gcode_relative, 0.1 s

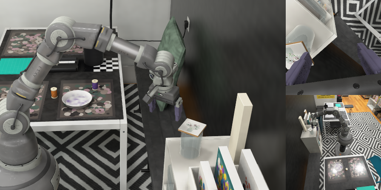R 570 -8 336, 11 17 -98, -82 57 0, 94. Camera 347 -1318 1257, 9 84 -54, 100 -9 3

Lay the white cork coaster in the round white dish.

G91 G1 X15.4 Y-14.2 Z1.9
